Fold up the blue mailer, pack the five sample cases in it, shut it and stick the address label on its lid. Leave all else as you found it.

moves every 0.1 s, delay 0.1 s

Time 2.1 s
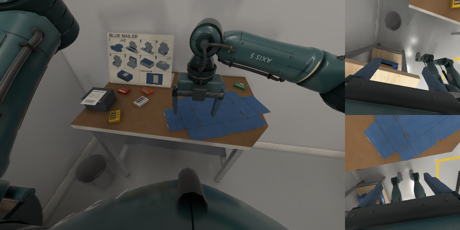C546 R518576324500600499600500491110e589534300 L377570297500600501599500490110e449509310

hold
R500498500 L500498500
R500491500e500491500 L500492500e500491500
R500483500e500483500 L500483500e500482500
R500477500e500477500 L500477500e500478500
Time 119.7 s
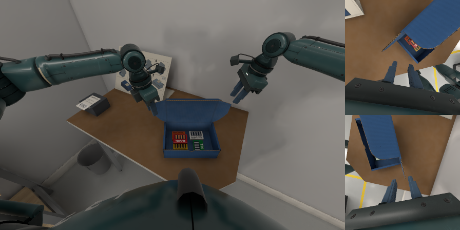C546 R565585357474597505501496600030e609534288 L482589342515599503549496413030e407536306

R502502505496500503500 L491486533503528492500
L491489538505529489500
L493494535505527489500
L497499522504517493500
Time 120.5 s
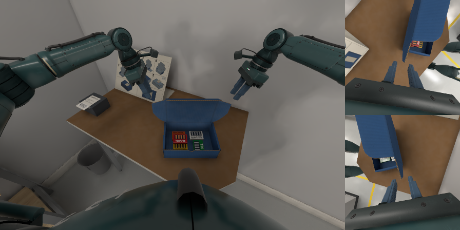C546 R565585360469595498500502600030e607535290 L478583360531595498499498400030e408540307

hold
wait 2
R499500499
hold
hold
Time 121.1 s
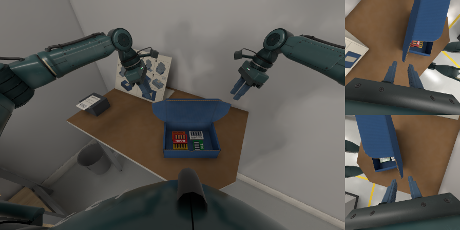C546 R565585360469595498500502600030e607535289 L478584360531595498499498400030e408540307

hold
R497511498501500500500 L504511498501500500500e501501501
R494522495502501500500 L509523496502500500500e499505499
R493528494503501500500 L511528494502500500500
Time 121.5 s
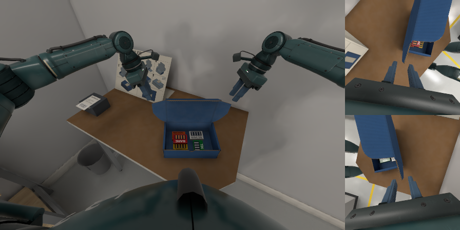C546 R564590359469595500501501600030e609537288 L480589359531595499500500400030e408541307

R493526495502500500470 L509525495502501500470
R495517497501500500500 L506517497
R498508499 L503509499501500500500
R500503500
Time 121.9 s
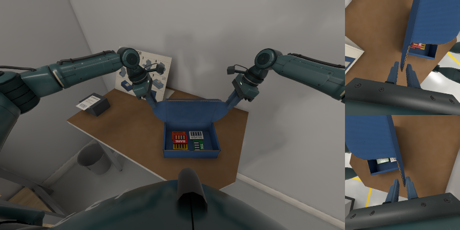C546 R562598357469595502501498600010e610541287 L483596357531595501499501400012e408544307

R500502499500502500500 L500501499500497500500
R499501493500514500500 L500500494500485500500
R497501487500527501500e519494482 L501500488500472500500
R495501484500534501500 L503500485500466500500
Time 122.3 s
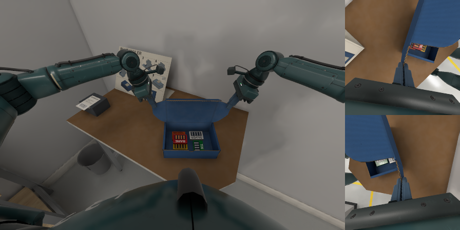C546 R561598355470595509522498598002e614540284 L483597355531595508520502402002e405544305

R493501484499535501500 L505500486500465500500
R492501485500535501500 L508500486500465500500
R490502485501534501500 L509500486500465499500e504494503
R488502485502534502500 L511501486502465499500
